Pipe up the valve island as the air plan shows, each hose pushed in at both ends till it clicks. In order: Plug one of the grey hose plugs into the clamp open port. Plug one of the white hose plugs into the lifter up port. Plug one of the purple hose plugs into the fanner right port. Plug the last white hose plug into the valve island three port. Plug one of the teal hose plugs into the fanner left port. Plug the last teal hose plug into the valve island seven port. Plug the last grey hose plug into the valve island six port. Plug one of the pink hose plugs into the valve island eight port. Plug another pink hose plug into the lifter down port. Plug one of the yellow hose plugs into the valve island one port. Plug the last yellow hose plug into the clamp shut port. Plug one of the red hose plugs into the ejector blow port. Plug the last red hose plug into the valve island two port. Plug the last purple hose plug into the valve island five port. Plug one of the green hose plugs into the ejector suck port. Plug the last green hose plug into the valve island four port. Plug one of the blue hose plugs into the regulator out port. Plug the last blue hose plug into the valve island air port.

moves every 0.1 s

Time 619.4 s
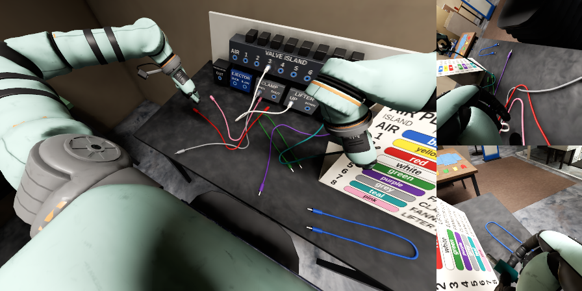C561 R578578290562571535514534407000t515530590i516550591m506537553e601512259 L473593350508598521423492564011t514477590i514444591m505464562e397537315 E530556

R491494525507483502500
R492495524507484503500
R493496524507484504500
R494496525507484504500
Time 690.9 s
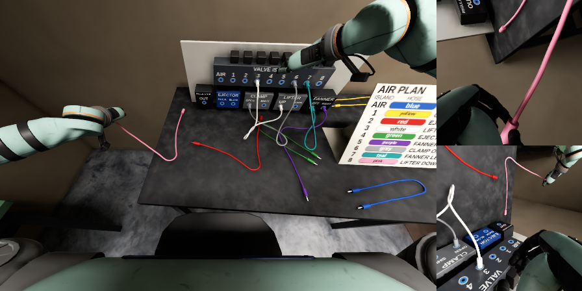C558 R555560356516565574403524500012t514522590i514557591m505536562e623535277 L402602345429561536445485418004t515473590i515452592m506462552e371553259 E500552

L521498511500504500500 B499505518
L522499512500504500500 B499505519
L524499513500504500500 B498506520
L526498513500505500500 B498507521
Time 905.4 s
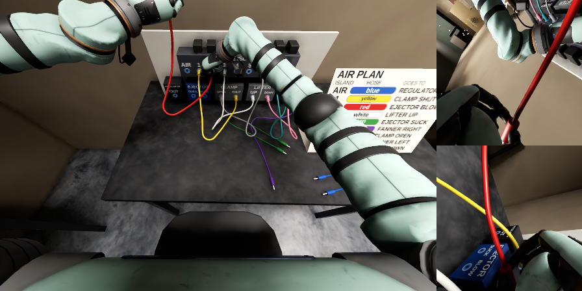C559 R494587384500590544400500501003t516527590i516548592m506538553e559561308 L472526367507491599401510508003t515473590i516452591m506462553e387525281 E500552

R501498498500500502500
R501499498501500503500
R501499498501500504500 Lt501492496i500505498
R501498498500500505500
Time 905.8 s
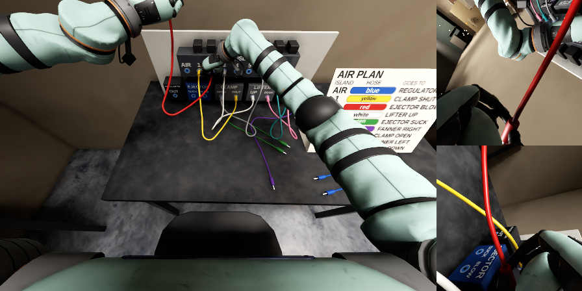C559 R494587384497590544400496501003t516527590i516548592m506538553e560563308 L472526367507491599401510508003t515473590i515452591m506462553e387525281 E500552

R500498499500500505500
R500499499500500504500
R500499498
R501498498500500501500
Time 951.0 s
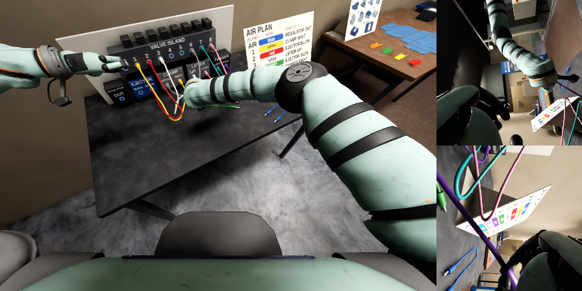C559 R526594364581558500525465590003t515527590i515548591m506537553e541544308 L437556346543549576411539526014t514479591i514442591m506463562e371533254 E500552

R496480506503488489500
R495481506503487489500
R496482506503487489500
R496482506503487489500
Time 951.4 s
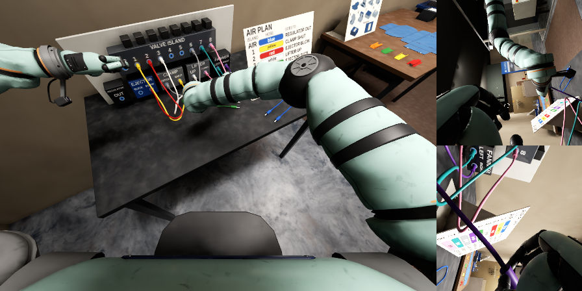C559 R523586368588543519500458591003t515527590i515548591m506537553e542541308 L437556346543549576411539526014t514479591i514442591m506463562e371533254 E500552

R495482507503487490500
R495482507504487490500
R495483507504487491500
R494483508504487491500
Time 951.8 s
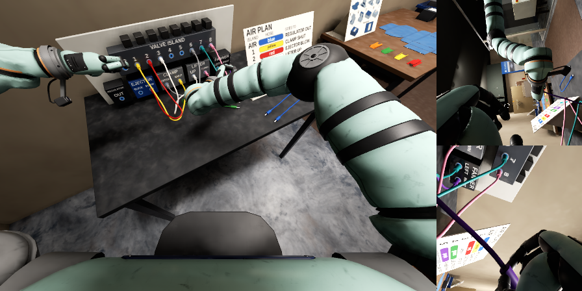C559 R520578373588528539476455586003t515527590i515548591m506537553e544537309 L437556346543549576411539526014t514479591i514442591m506463562e371533254 E500552

R493482509505486491500
R493483509505486491500
R493483509505486491500
R492483509504486491500
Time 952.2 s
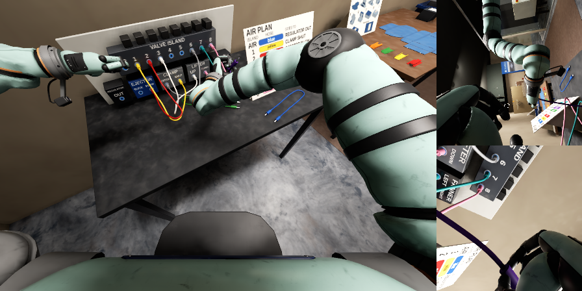C559 R516570379580512559452454575003t515527590i515548591m506537553e546532308 L437556346543549576411539526014t514479591i514442591m506463562e371533254 E500552

R491484509504487491500
R491485509505487491500t500507497i501492496
R491486509505486491500i501493496
R492488509504486491500
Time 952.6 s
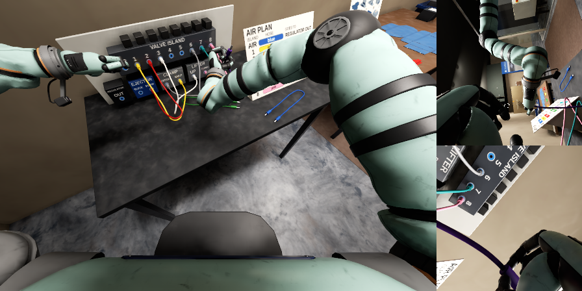C559 R511564384567496575431458559003t514527590i515548591m506537553e546527307 L437556346543549576411539526014t514479591i514442591m506463562e371533254 E500552

R493488509503486492500t501508496i502491495
R492487508502485493500t501510495i502490494e507491499
R491487508502484493500t502511494i503489493e511494500
R491488508502484493500t502513494i503487492e511495500
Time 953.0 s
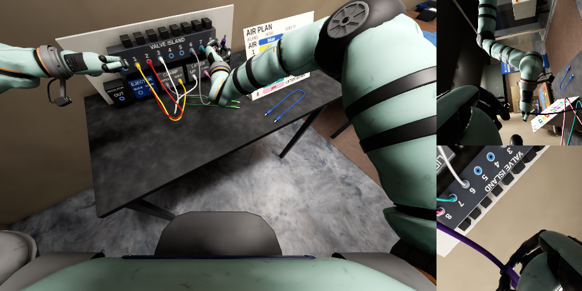C559 R505558389547486587415465540002t514528589i515548591m506537553e549523307 L437556346543549576411538526014t514479591i514442591m506463562e371533254 E500552

R490487508501485493500t502514493i503486491e510496500
R489489508501485493500t502515493e509499501
R489489507501484493500i503486491e508498500
R489491508501484493500e508500501 Le500503502
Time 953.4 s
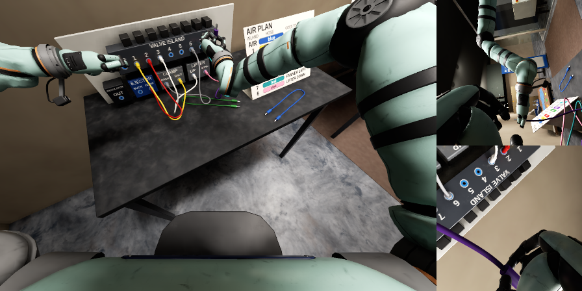C559 R499553393524481595405475519002t514528589i516548591m506537553e553520307 L437556346543549576411539526014t514479591i514442591m506463562e371533253 E500552

R488491508501484493500e507502501 Le500502502
R489494507501484493500e506504502 Le500501502
R489497506500484493500e504507502
R488497507499484492500e504508502
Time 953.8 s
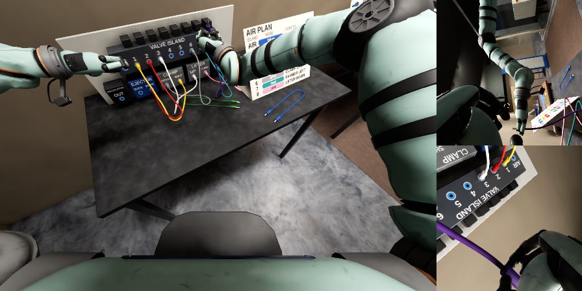C559 R492552397498479598401487495002t513528589i516548591m506537553e556522307 L437556346543549576411539526014t514479591i514442591m506463562e371533254 E500552

R488498507499485492500e502509502
R490498505499487493500e500510503 Le500501502
R491498504499488494500t503513494i502487492e499510502
R494495502499490495500t504514493i503486491e498507501
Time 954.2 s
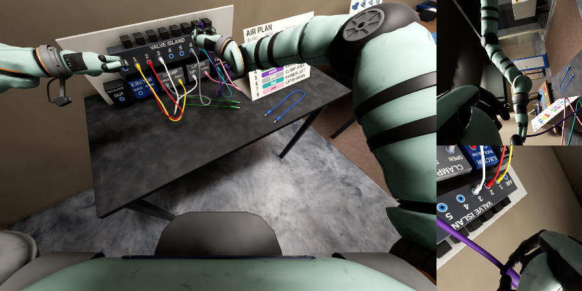C559 R486553400477482596403497476002t513528590i516548591m506537553e557525308 L437556346543549576411538526014t514479591i514442591m506463562e371533253 E500552

R495500500499493496500t503513494i502487492e496509502
Rt503508496i501491495m500501499e496506502
Rt502506498i501494497
R501497499
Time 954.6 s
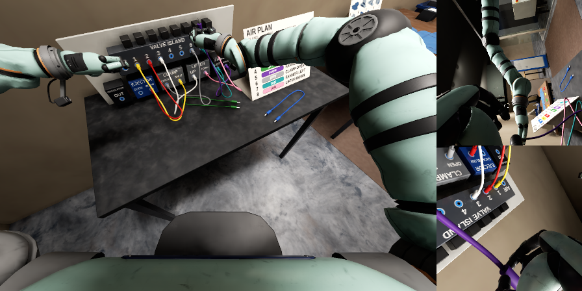C559 R484553401473483595404500472003t515527590i516548591m506538552e556527309 L437556346543549576411539526014t514479591i514442591m506463562e371533253 E500552

hold
R502498498m500500501
R503498498500500500500 B500500501
R504498497 B501499502
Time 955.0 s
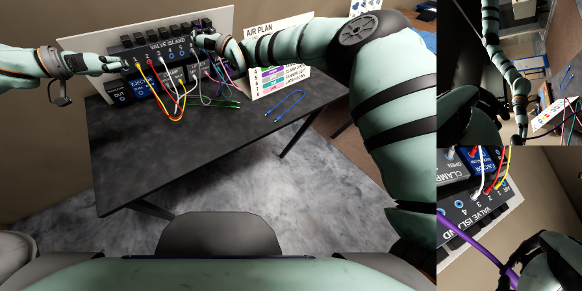C559 R485553401473483595404500472003t515527590i516548591m506538553e556527309 L437556346543549576411539526014t514479591i514442591m506463562e371533254 E500552

R505498496500501500500 B502498504
R506498497 B503498506
R507499496500501500500 B503498507
R509498496500502500500 B504497509
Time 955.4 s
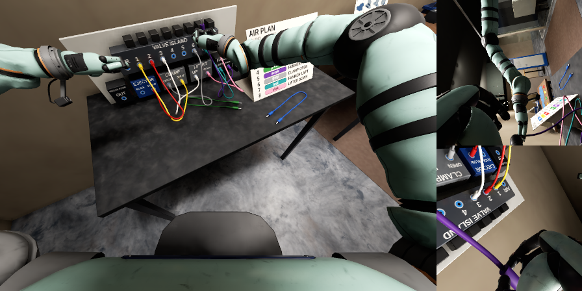C559 R487553400475483595403500474003t515527590i516548591m506538553e559526308 L437556346543549576411539526014t514479591i514442591m506463562e371533254 E500552

R510498494500502500500 B505496511
R511498494500502500500 B505496512
R513498494500503500500 B506495513
R514498493500503500500 B507495514
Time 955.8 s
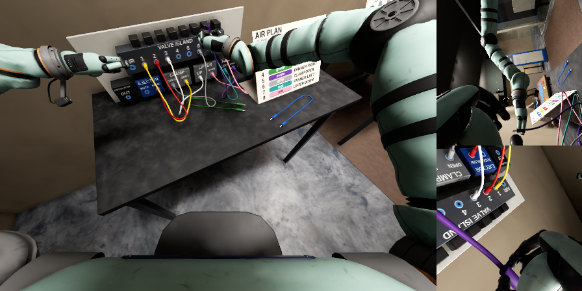C559 R492553398478483596402500478003t515527590i516548591m506538553e564523307 L437556346544549576411539526014t514479591i514442591m506463562e371533254 E500552

R515498493500503501500 B507495516
R515498492500503501500 B507494517
R515498490500503500500e510492497 Le500501501 B508493518
R517498490500504500500e509492496 B509493519
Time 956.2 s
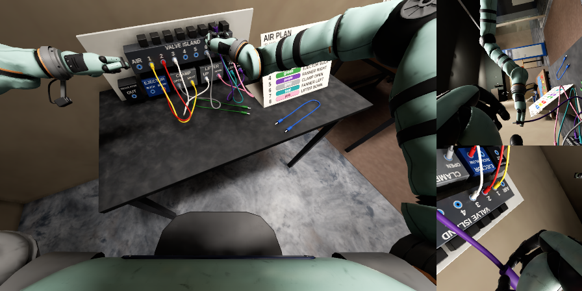C559 R499552394483483597401500483003t515527590i516548591m506538553e569520305 L437556346543549576411539526014t514479591i514442591m506463562e371533254 E500552

R519498490500504500500 B509493520
R518499490500504500500t502509496i501492496 B509493521
R518497489501504500500t502511495i501491495 B510492522
R518499488500505500500t502509496 B510492522
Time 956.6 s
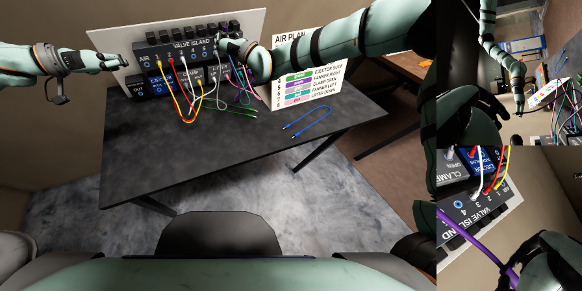C559 R507551389490483598401500490003t515527590i515548591m506538553e576515302 L437555345543549576411539526014t514479591i514442591m506463562e371533254 E500552

R519498488500505500500t502507498i501494497 B510492523
R519498487500504500500e512493494 B510492523
R519499486500504500500t501508497i501493496e511493494 B511492523
R519499486500505500500e512495494 B511492524
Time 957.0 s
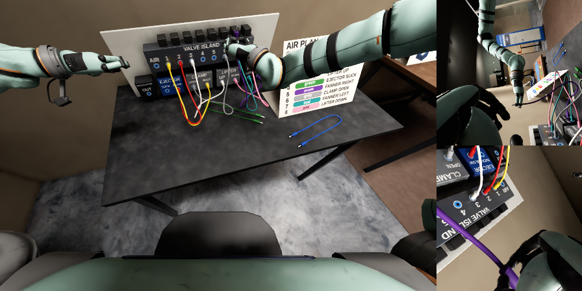C559 R516552385497483599400500497003t515527590i515548591m506538553e582513300 L437556346544549576411539526014t514479591i514442591m506463562e371533254 E500552

R519499487500505500500t501507497i501494497e513497494 B511492524
R519498486501505500500t501509496i501492496e513496493 B511492524
R518498485501505501500t501508496i501493496e512497493 B510492524
R517498485500505501500t502509495i502491495 B510492523
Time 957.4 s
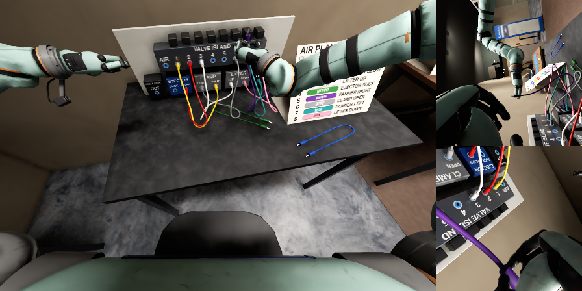C559 R524552378505483598400500505003t515527590i515548591m506538553e588510296 L437556346543549575411539526014t514479591i514442591m506463562e371533254 E500552

R517498485500504500500t501511495i502490494 B510492522
R517498486500504500500t502512494i503488493 B510492522
R516499486500504500500t501508497i502492496m500500499 B510492522
R515499486500504500500t501506498i501494497 B510492521
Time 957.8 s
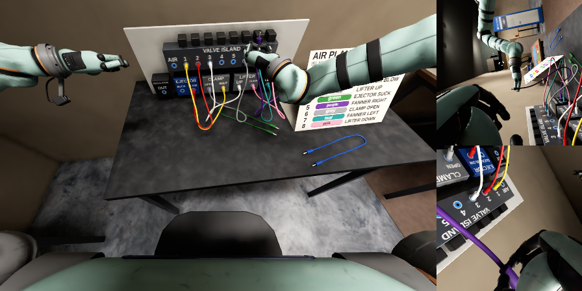C559 R531552372511483598401500511003t516527590i516548592m506538552e594509292 L437555346543549576411539526014t514479591i514442591m506463562e371533254 E500552

R514498486500504500500e508497494 B509493520
R513498486501504500500e507497495 B508494519
R511498486501504500500m500500501 B508494518
R511499487500504500500 B508494517
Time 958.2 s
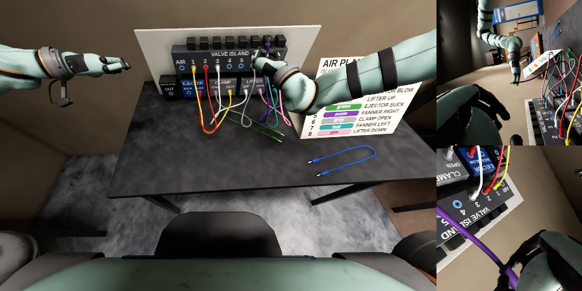C559 R537553367517483597401500517003t516527590i515548592m506538552e598509290 L437557346543549576411539526014t514479591i514442591m506463562e371533255 E500552

R511499489500503500500 B507494516
R510499490500503500500 B506495515
R509499490500503500500 B506495513
R507498490 B506496511
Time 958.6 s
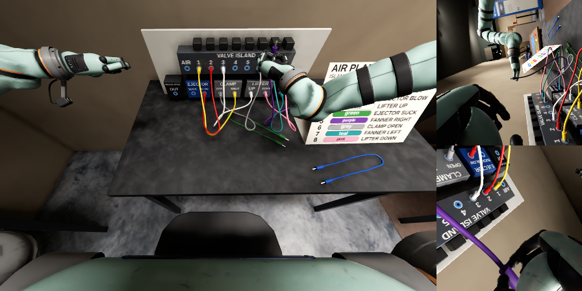C559 R541553363521483596402500521003t516527590i515548592m506538553e602509288 L437557346543549576411539526014t514479591i514442591m506463562e371533254 E500552

R507498492500502501500 B505497510
R505499493 B504497509
R504498494501501500500 B503497507
R504498495501501500500 B502498506
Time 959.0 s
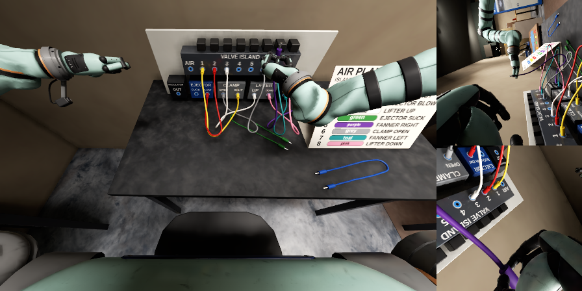C559 R543553360523483596403500523004t516527590i515548592m506538553e604509286 L437557346543549576411539526014t514479591i514442591m506463562e371533254 E500552

R503499495500501500500e498498500 B501499504
B501499502
R500498498
hold
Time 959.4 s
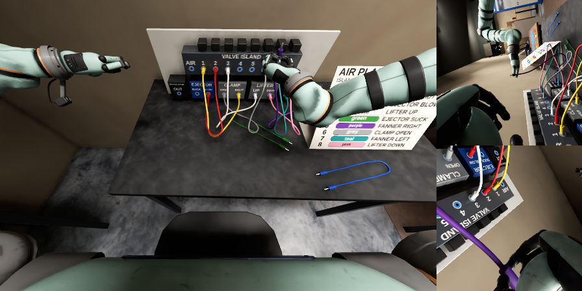C559 R544553359524483596403500524004t516527590i515548592m506538553e604509286 L437556346543549576411539526014t514479591i514442591m506463562e371533254 E500552

hold
R501498499
hold
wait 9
Rt499507497i501493496
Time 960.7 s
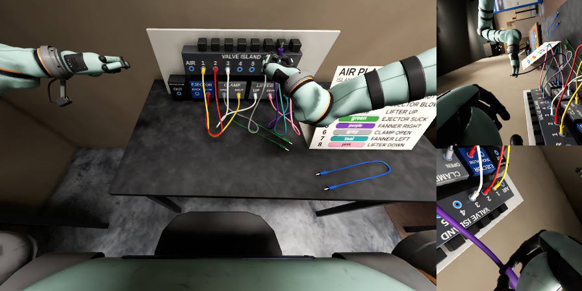C559 R544552359524483596403500524004t516527590i515548592m506538553e604509286 L437556346543549576411539526014t514479591i514442591m506463562e371533254 E500552

hold
hold
hold
hold
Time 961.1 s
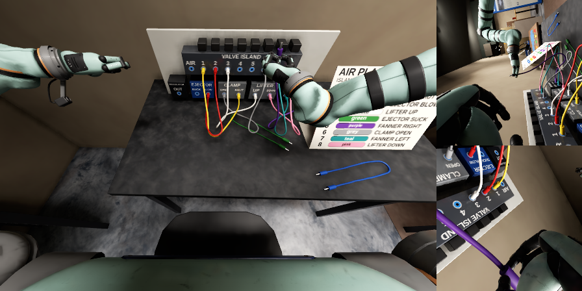C559 R544552359524483596403500524004t514527590i515548592m506538553e604509286 L437556346543549576411538526014t514479591i514442591m506463562e371533254 E500552

hold
hold
L509502497501500499500t500504500i500497500
L518506495501500498500t499506500i499494500
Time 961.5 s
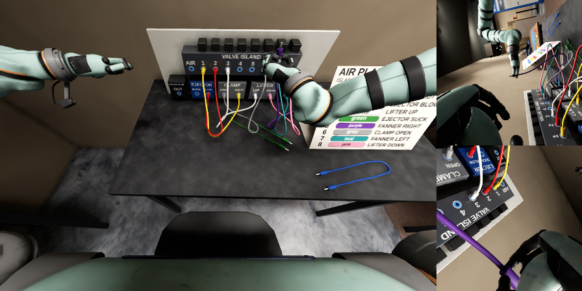C559 R544552359524483596403500524004t514527590i515548592m506538553e604509286 L440557346544548576412539526016t514481591i514441592m506463562e371534254 E500552

L526510494502501497500
L533513493502501497500
L535513493502501497500t500501500
L535512492503501496500
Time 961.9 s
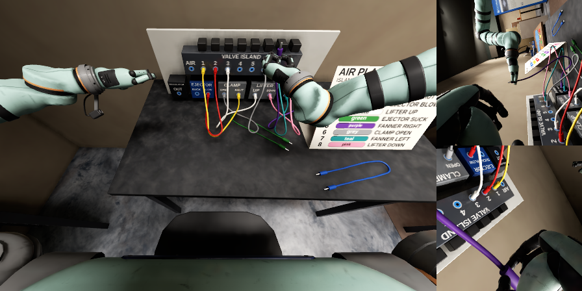C559 R544552359524483596403500524004t514527590i515548592m506538553e604509286 L454563343547543577414543529022t513485591i513436592m506463562e371540259 E500552

L535512492503501496500
L535512493502501496500
L536512494502501496500
L536512494503501496500
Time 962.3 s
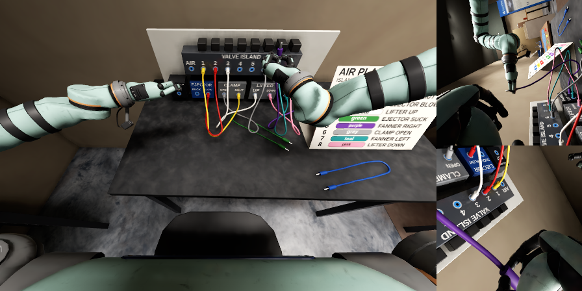C559 R544552359524483596403500524004t514527590i515548592m506538553e604509286 L470569341551537578418547532022t513485591i513436592m506463562e374553266 E500552

L535512494503501496500
L536512494502501496500
L536511494502501497500
L536510495503501497500
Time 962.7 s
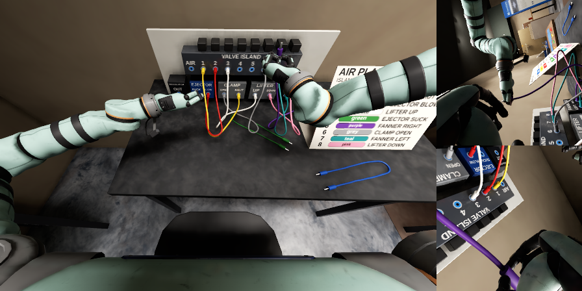C559 R544552359524483596403500524004t514527590i515548592m506538553e604509286 L486575339554531578421550535022t513485591i513436592m506463562e382567274 E500552

L536509496503501496500
L536509497502501496500
L536509498502500497500
L536508498502500498500
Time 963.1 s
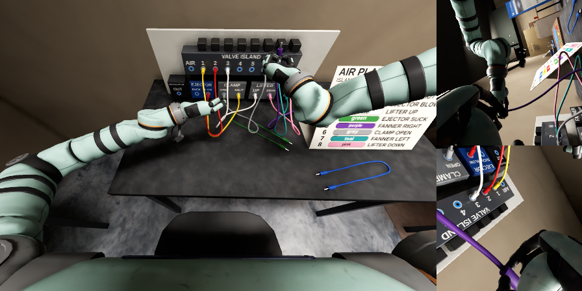C559 R544552359524483596403500524004t514527590i515548592m506538553e604508286 L502580339556526579424553537022t513485591i513436592m506463562e393581280 E500552

Rt502507497 L537508498
L537508499
L536509499
L536508499500500500500
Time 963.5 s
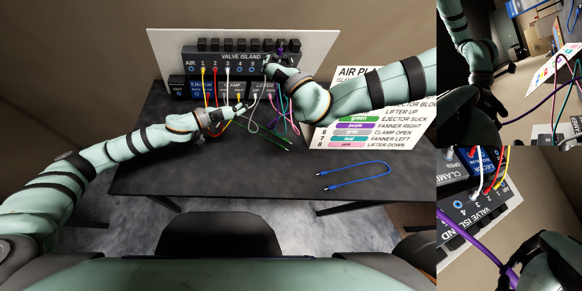C559 R544553359524483596403500524004t515527590i515548592m506538553e603509286 L519584339556525579424553538022t513485591i513436592m506463562e407589286 E500552

L536507499
L536506499
L537506499
L536505499
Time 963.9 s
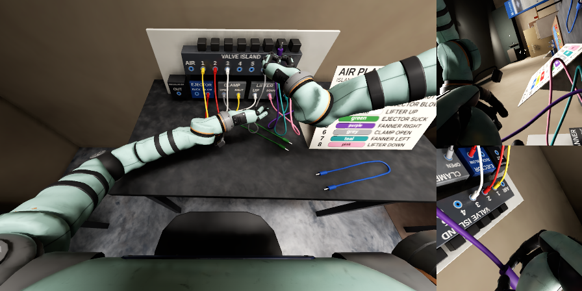C559 R544553359524483596403500524004t515527590i515548592m506538553e603508286 L536588339557525579424553538022t513485591i513436592m506463562e423594289 E500552

L532504500
L527503500
L521502500
L514501500
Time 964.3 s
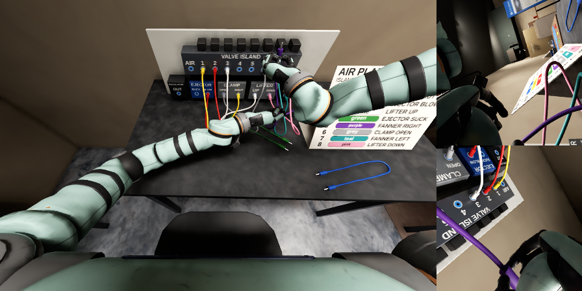C559 R544553359524483596403500524004t515527590i515548592m506538553e603508286 L547589340557525579424553538022t513485591i513436592m506463562e436597290 E500552

L507500499
hold
hold
hold
hold
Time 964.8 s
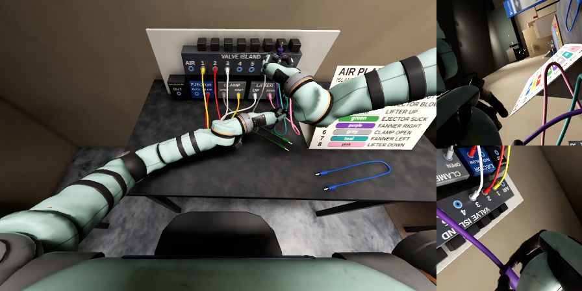C559 R544553359524483596403500524004t515527590i515548592m506538553e603509286 L549590340556525579424553537022t513485591i513436592m506463562e438597290 E500552

hold
L497498499
hold
hold
hold
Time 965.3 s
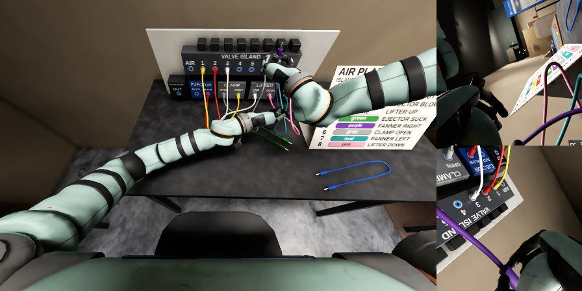C559 R544553359524483596403500524004t515527590i515548592m506538553e603509286 L548590340556525579424553537022t513485591i513436592m506463562e437597290 E500552

L502500503
L506501507
L509502511
L511503514
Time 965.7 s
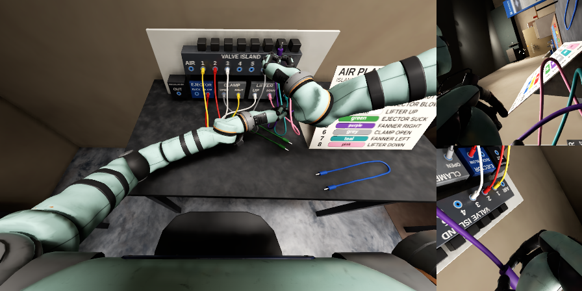C559 R544553359524483596403500524004t515527590i515548592m506538553e603509286 L551591343557525579424553537022t513485591i513436592m506463562e441596291 E500552

L512503515
L511503515
L508501511
L505500506
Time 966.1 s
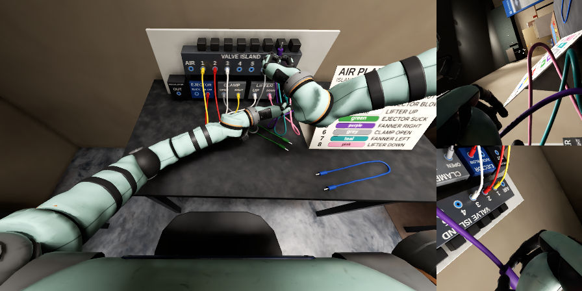C559 R544553359524483596403500524004t515527590i515548592m506538553e603508286 L556593350557525578424553538022t513485591i513436592m506463562e448594292 E500552

hold
L499498499
hold
hold
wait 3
